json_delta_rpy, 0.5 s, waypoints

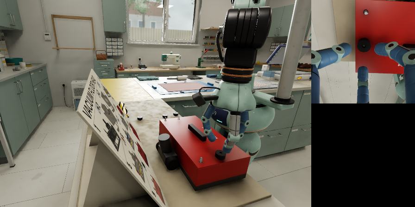R 417 425 138, 0 0 -100, -46 -89 0, 41, tips 0 -28 147, 24 14 147, -25 14 147. Base. Camera 690 705 353, -30 -90 -33, -95 31 2

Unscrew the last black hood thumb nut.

{"arm": {"position": {"x": 3.6, "y": -2.7, "z": -35.8}, "rotation": {"roll": 0.0, "pitch": 0.0, "yaw": 0.1}, "thumb": {"thumb_x": 0.0, "thumb_y": -0.5, "thumb_z": 0.0}, "index": {"index_x": -0.1, "index_y": 0.0, "index_z": 0.1}, "middle": {"middle_x": 0.1, "middle_y": -0.1, "middle_z": 0.0}}, "base": {"forward": 0.0, "left": 0.1, "turn_left": 0.0}}
